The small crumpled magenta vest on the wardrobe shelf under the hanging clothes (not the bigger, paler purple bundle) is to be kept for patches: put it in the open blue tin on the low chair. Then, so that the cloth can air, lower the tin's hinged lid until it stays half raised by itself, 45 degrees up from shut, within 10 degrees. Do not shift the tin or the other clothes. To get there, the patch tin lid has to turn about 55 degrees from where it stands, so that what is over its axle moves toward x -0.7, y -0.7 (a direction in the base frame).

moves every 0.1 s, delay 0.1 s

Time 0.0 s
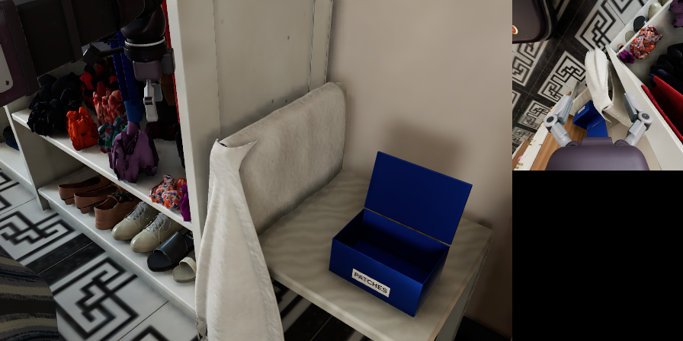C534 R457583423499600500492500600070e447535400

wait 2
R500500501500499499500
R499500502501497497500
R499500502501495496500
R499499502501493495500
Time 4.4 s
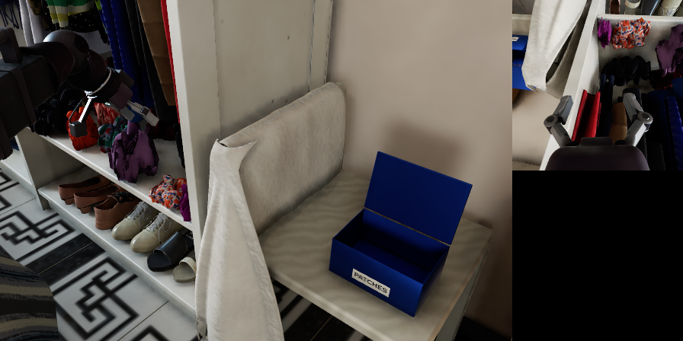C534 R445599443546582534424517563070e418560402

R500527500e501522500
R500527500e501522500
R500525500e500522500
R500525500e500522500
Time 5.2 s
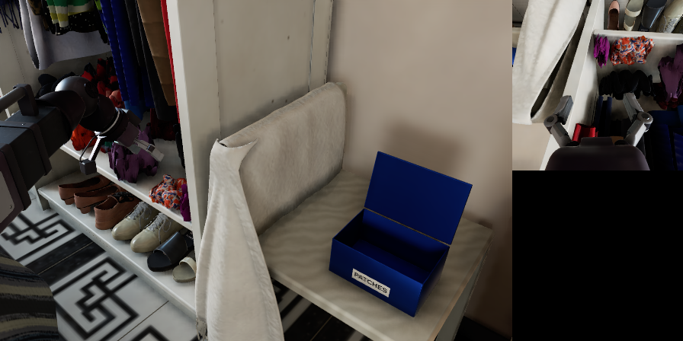C534 R445619444546582534424517563070e418580402

R500526500e500522500
R500525500e500521500
R500527500e500522500
R500526500e500522500
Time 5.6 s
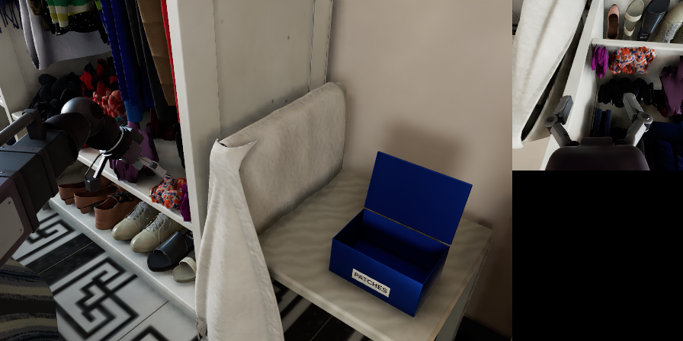C534 R445629444546582534424517563070e418590402

R500525500e500521500
R500526500e500522500
R500526500e500522500
R500524500e500522499
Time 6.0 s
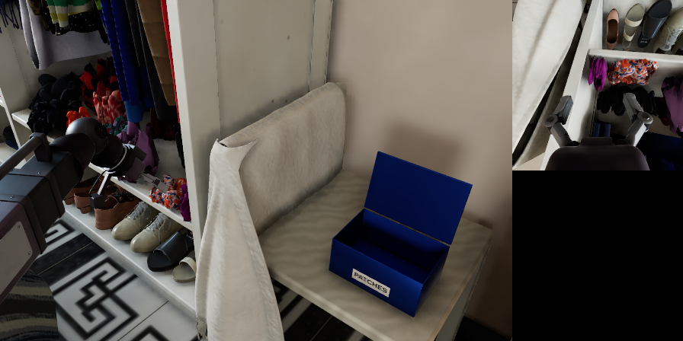C534 R445639444546582534424517563070e418600402

R500520500e498522498
R500514499e499516498
R500509499
hold
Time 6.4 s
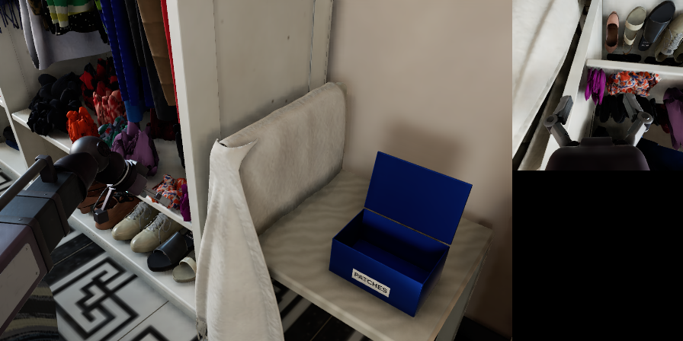C534 R445648443547581535425517563070e418609401

hold
hold
hold
R503500502500500500484
R506500504
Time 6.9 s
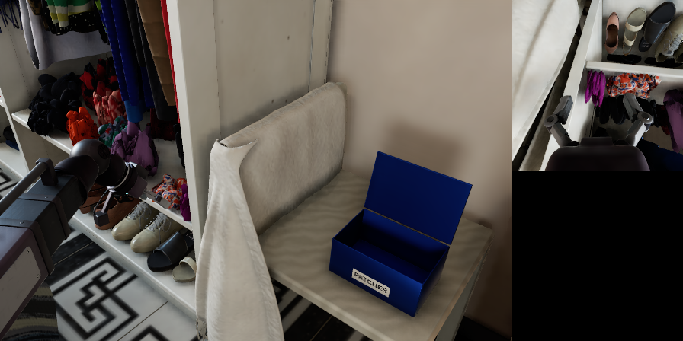C534 R445648443547581535425517563070e418610401

R508500506
R510500508
R511500509
R511500509
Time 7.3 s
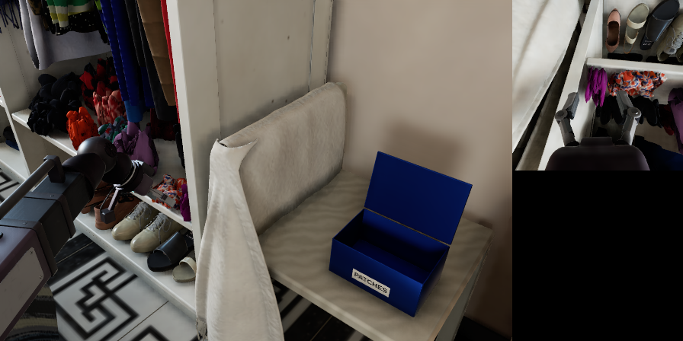C534 R448648446547581535425517563054e420610404

R509500507
R507500504
R504500502
hold
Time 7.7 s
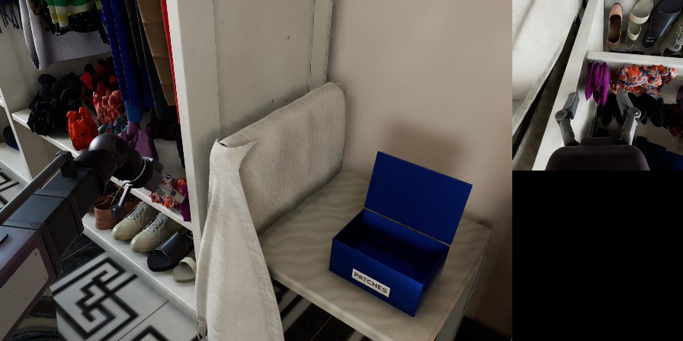C534 R452648449547581534425517563054e424610407

hold
hold
R501500501
R502500503
R503500504
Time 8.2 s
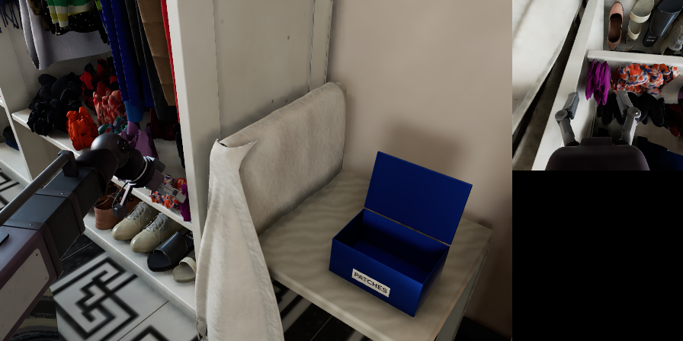C534 R453648449547581535425517563054e424610407

R503500505
R503500505
R504500505
R504500504
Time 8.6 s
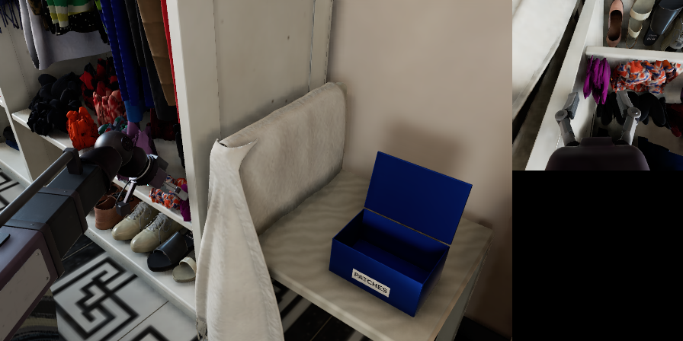C534 R454648452547581535425517563054e425610410

R504500504
R504500504
R504500505
R504500505
